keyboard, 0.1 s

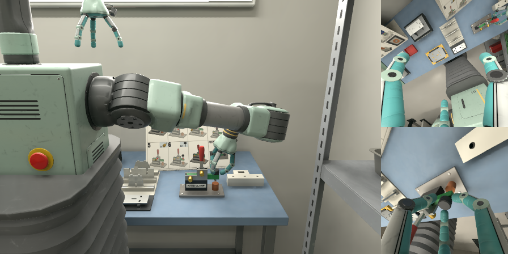R 103 453 939, -32 95 0, 46 15 -88, 35, tips 0 -26 147, 22 13 147, -22 13 146. L -334 -30 965, 0 100 0, 100 0 0, 142, tips 0 82 147, 71 -41 147, -71 -41 147. Base. Camera 554, 0 28 96, 100 0 0

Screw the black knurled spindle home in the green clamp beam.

R> a1 s1 i1 q3 x1
